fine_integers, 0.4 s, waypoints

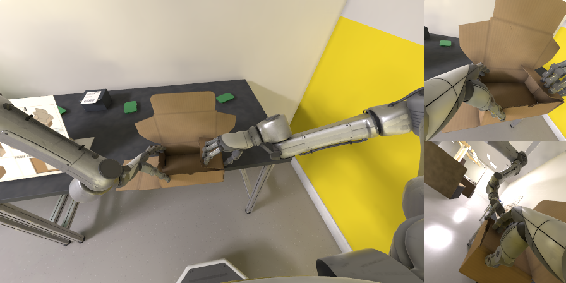R 473 -82 954, 1 48 -88, 2 88 48, 65, tips 12 9 134, 25 92 136, 7 90 135, -11 92 131. L 483 101 930, -2 -73 -69, -100 -3 5, 104, tips 12 -14 137, 25 -142 112, 7 -142 112, -13 -143 109. Base. Camera 131 -14 1452, 66 -10 -74, -15 -99 0
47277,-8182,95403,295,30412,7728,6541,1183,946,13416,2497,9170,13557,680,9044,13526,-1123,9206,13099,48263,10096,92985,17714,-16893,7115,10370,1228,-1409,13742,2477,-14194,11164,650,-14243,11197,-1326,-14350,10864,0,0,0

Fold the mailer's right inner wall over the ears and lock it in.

47449,-7705,94006,208,31147,3943,4927,1182,1540,13415,2494,8851,13558,669,8857,13530,-1122,8698,13099,47976,10031,92283,17626,-16374,6646,9667,1253,-1714,13770,2472,-14197,11158,-851,-13968,11280,-889,-13212,11557,-7,-8,-2
